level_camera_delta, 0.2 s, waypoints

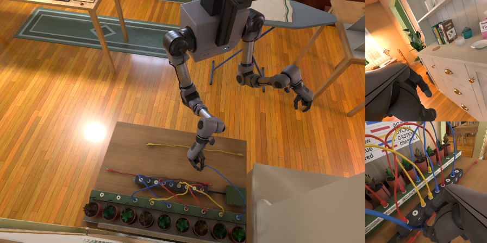R 126 1041 311, 39 72 -57, -91 22 -35, 0, tips 5 40 123, 21 53 125, 5 45 62, -12 43 56, -28 40 51. L 689 981 637, 12 96 -26, -86 24 45, 11, tips 15 -28 125, 22 -65 125, 5 -44 74, -11 -40 66, -27 -38 59. Base. Camera 1158, 3 87 48, 100 -3 0

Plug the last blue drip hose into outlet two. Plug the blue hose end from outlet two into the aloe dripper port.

R482511475500540501500t512522492i498479489m500499501r500500500l500500500 L500500500500500500499t500500500i500501500m500500499r500500499l500500500 B500500500
